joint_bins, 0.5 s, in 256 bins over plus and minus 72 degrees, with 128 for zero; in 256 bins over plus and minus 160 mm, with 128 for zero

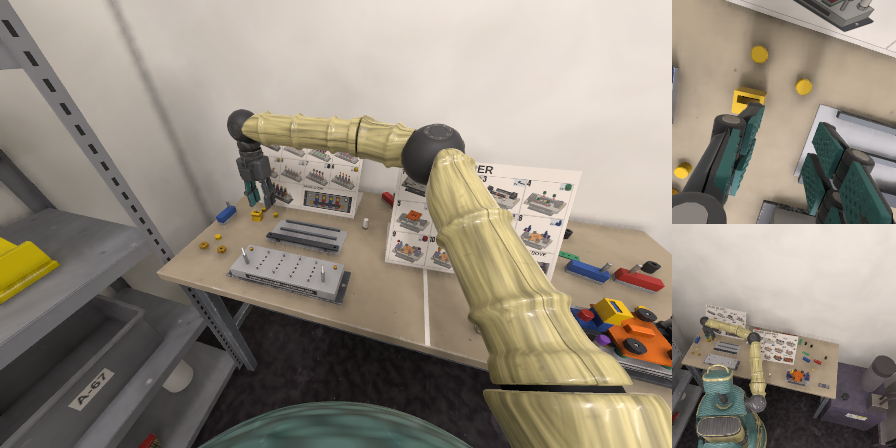R joints 106 0 83 71 -72 -89 -95, 766 255 96, -1 0 -100, -26 -97 0, 46. Torso joints 501. Base. Camera 136 1 501, 78 1 -63, 1 -100 0

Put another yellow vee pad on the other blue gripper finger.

126 120 128 114 128 126 117 104 127 128 128 128
